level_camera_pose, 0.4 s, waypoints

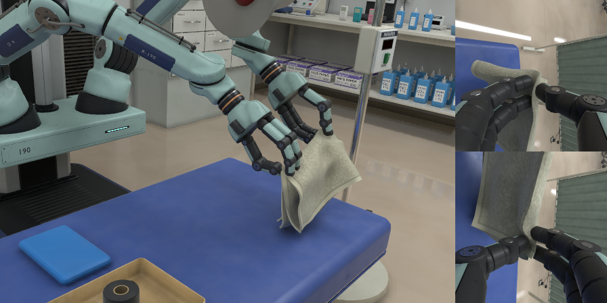R 159 397 954, 69 63 -36, 47 -77 -44, 0, tips 0 -14 174, 15 8 176, -15 9 178. L 257 358 1098, 67 66 -34, 50 -74 -45, 2, tips 0 17 175, 15 -7 176, -15 -8 176. Camera 569, 2 36 93, 100 -7 0
R540599489569563464547423456000t500500500i500500500m500500500 L564590525567566466550426455002t500500500i500500500m500500500

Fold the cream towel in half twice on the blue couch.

Rt500523488i500484492m500478489 L564590525567566466550426455000t500477489i500516492m500515493
